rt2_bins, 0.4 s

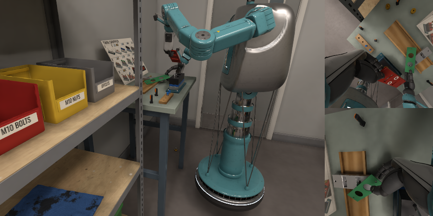R 483 -135 892, 80 44 -41, -24 -39 -89, 33, tips 15 23 124, 24 71 125, 6 71 125. L 449 78 1082, -14 -84 -52, -8 -52 85, 0, tips 14 -40 124, 24 -52 125, 6 -53 125. Base. Camera 345 1226 1210, 11 -92 -37, -99 -13 3

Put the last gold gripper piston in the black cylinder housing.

0 128 128 128 128 128 128 182 128 132 128 128 124 128 128 125 128 128 128 128 128 128 128 255 129 128 127 127 129 127 128 128 128 128 128 128
